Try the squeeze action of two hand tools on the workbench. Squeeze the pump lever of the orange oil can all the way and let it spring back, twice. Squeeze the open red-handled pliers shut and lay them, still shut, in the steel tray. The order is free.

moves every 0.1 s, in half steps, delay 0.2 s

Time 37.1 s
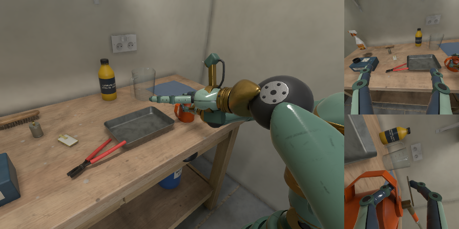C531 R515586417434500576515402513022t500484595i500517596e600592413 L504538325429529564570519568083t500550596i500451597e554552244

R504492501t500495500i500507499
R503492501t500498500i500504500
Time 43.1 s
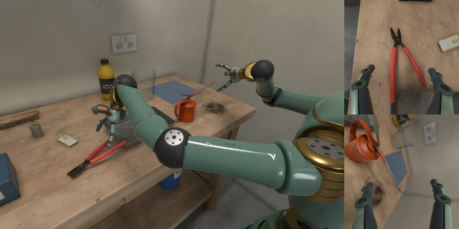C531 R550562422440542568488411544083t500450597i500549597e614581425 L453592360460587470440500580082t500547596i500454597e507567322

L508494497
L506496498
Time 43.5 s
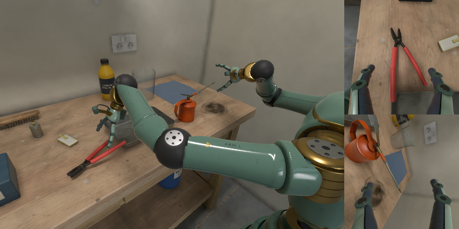C531 R550562422440542568488411544083t500450597i500549597e614581425 L453591360460587470440500580082t500547596i500454597e507567322

L498524494
L490550491
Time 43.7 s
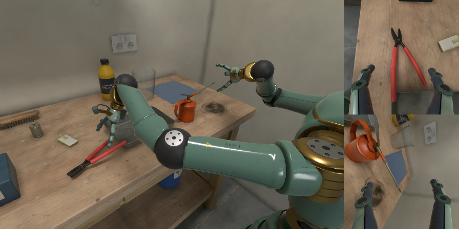C531 R550562422440542568488411544083t500450597i500549597e614581425 L453591360460587470440500580082t500547596i500454597e507567322

L487558488
L489552487500502500500
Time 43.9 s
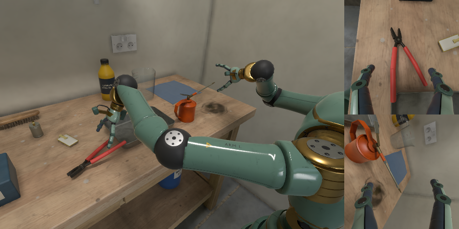C531 R550562422440542568488411544083t500450597i500549597e614581425 L453593359460587470440500580082t500547596i500454597e507568322

L489542487
L490534489
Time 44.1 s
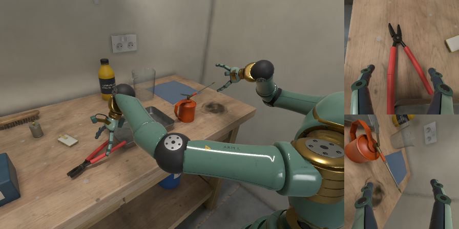C531 R550562422440542568488411544083t500450597i500549597e614581425 L451600358460587470440500580082t500547596i500454597e507570321

L496526489500496500500
L503518486501494502500
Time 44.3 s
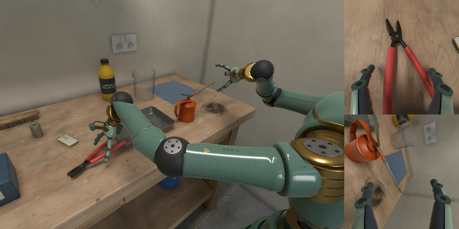C531 R550562422440542568488411544083t500450597i500549597e614581425 L449605357460587470440500580082t500547596i500454597e507572321

L512508485501490502500
L517500483500486500500
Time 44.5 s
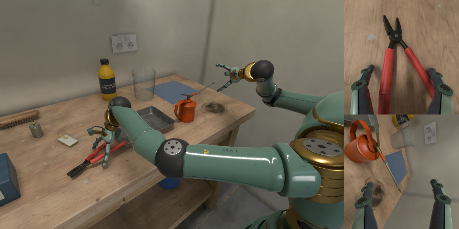C531 R550562422440542568488411544083t500450597i500549597e614581425 L448608356461587470439500580082t500547596i500454597e507573321

L520498484500484500500
L522498486500484500500
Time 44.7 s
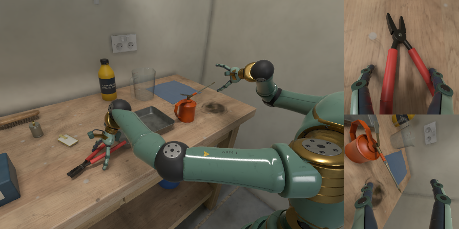C531 R550562422440542568488411544083t500450597i500549597e614581425 L449610354461587469437500578083t500548596i500454597e507574319

L522498484500484500500
L520498484500486500500
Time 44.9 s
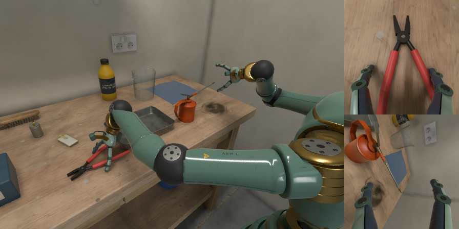C531 R550562422440542568488411544083t500450597i500549597e614581425 L450610353463587466432500574083t500547596i500454597e507575318

L519498487500486500500
L517496488500488500500
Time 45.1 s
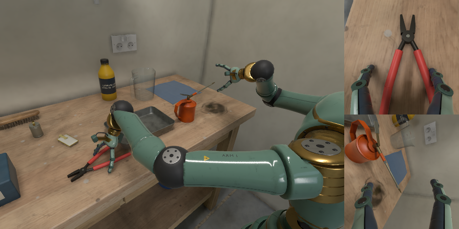C531 R550562422440542568488411544083t500450597i500549597e614581425 L452610351465587464428500569083t500548596i500454597e506575316

L512496491
L508498497500498500500t500498501
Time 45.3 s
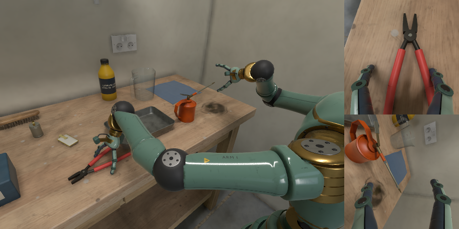C531 R550562422440542568488411544083t500450597i500549597e614581425 L454610350467587463425500566083t500548596i500454597e506575315

hold
hold
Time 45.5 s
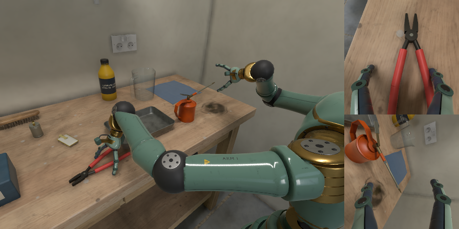C531 R550562422440542568488411544083t500450597i500549597e614581425 L455610349468587462423500564083t500548596i500454597e506575314

L498498505500498500500
L491498512500494500500
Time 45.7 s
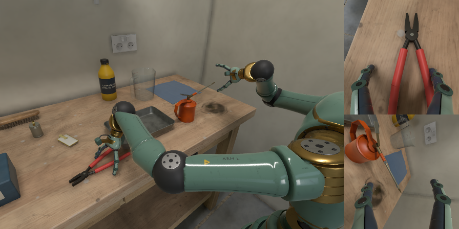C531 R550562422440542568488411544083t500450597i500549597e614581425 L455610349468587462423500563083t500548596i500454597e506575314

L490500514500494500500
L491500512500496500500t500501500
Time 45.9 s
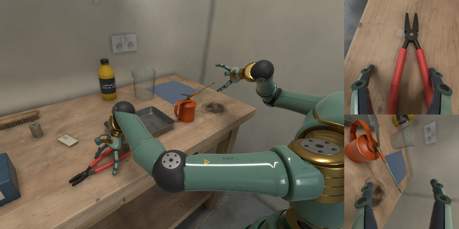C531 R550562422440542568488411544083t500450597i500549597e614581425 L455610349468587461422500563082t500547597i500454597e506575315

L496502506
L501504502500498500500
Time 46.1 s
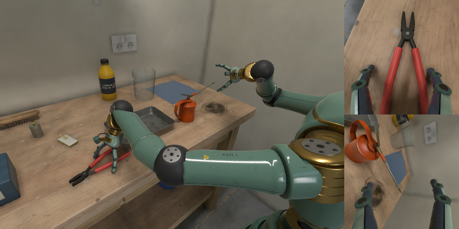C531 R550562422440542568488411544083t500450597i500549597e614581425 L453610351470587461421500561081t500546597i500454597e507575319

hold
hold
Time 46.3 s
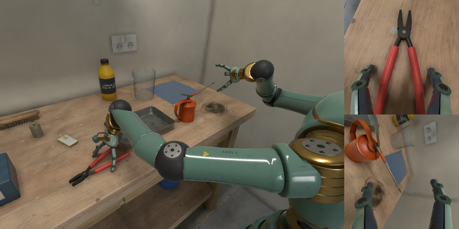C531 R550562422440542568488411544083t500450597i500549597e614581425 L452610352470587460420500560082t500547597i500454597e507575321

hold
Lt500491500i500512500
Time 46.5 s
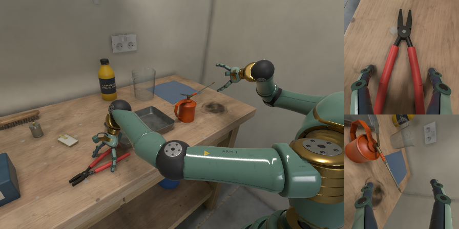C531 R550562422440542568488411544083t500450597i500549597e614581425 L452610352470587460420500560083t500547597i500453597e507575321

Lt500489500
Lt500488500
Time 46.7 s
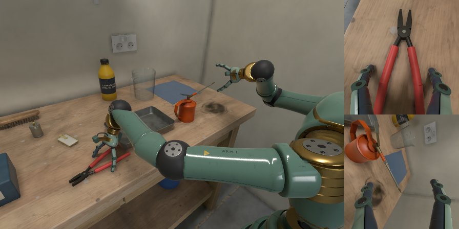C531 R550562422440542568488411544083t500450597i500549597e614581425 L452610352470587460420500560083t500547597i500453597e507575321

Lt500489500i500513500
Lt500490500i500513500
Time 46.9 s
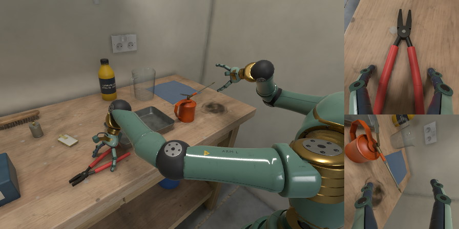C531 R550562422440542568488411544083t500450597i500549597e614581425 L452610352470587460420500560076t500544596i500457596e507575321

Lt500491500i500513500
Lt500492501i500514501
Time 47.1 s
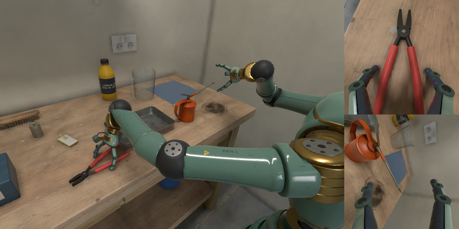C531 R550562422440542568488411544083t500450597i500549597e614581425 L452610352470587460420500560068t500540596i500461596e507575321

Lt500492501i500514501
Lt500492501
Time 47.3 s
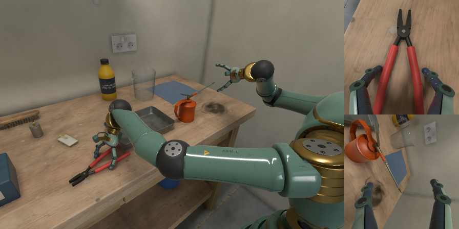C531 R550562422440542568488411544083t500450597i500549597e614581425 L452610352470587460420500560059t500536596i500466596e507575321

Lt500492500i500501500
Lt500501500i500504500
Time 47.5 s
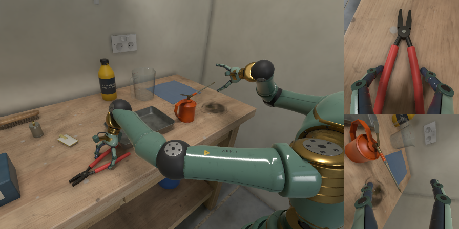C531 R550562422440542568488411544083t500450597i500549597e614581425 L452610352470587460420500560054t500534597i500469597e507575321

Lt500498500i500511499
Lt500494500i500519498
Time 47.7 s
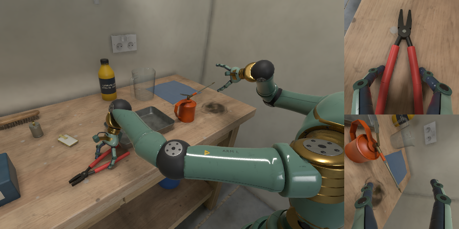C531 R550562422440542568488411544083t500450597i500549597e614581425 L452610352470587460420500560050t500531597i500470597e507574322

Lt500492500i500520497
Lt500487498i500519496
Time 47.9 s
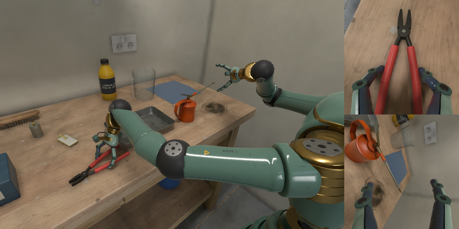C531 R550562422440542568488411544083t500450597i500549597e614581425 L452610352470587460420500560050t500531597i500470597e507575322

Lt500485497i500513497
Lt500485498i500510498
